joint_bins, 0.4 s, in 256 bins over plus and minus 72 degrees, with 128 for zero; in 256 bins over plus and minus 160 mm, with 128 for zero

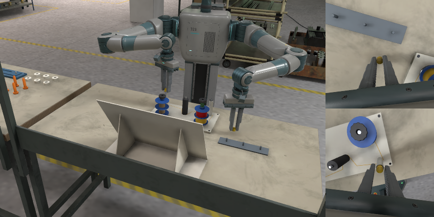R joints 85 38 -79 125 -89 99 -59, 483 -150 114, 0 0 -100, -57 -82 0, 26. L joints 85 36 -90 88 -94 87 -116, 672 214 39, 0 0 -100, 20 -98 1, 17. Torso joints 683. Base. Camera 1898 99 787, -86 -16 -48, -20 98 2

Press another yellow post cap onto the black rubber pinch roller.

128 128 128 128 129 128 133 68 133 128 130 129 132 133 128 20 128 128 128 128
